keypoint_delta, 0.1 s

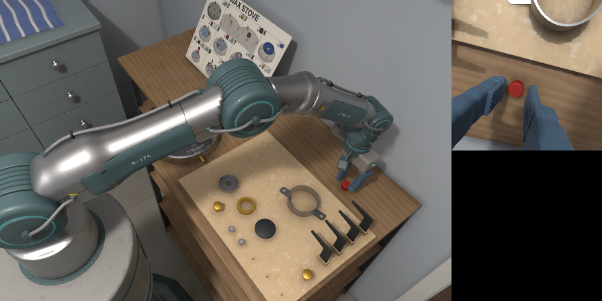R 334 855 578, 0 100 0, -54 0 84, 32. Camera 893, 0 78 62, 100 1 0

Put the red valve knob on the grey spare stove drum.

R501502500
